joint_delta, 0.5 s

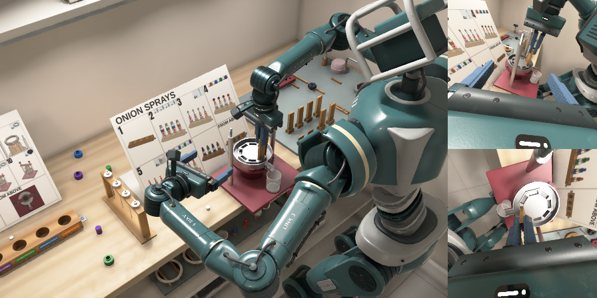R joints 108 -16 -95 81 -73 83 3, 333 173 173, 3 0 -100, 100 3 3, 7. L joints 132 113 -131 104 -28 80 -86, 327 362 203, 25 -95 -21, -97 -25 0, 109. Torso joints 397. Base. Camera -398 887 1057, 58 -46 -67, -64 -77 -3

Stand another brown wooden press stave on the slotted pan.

R497499496498497498499497 L500500500500500500500500
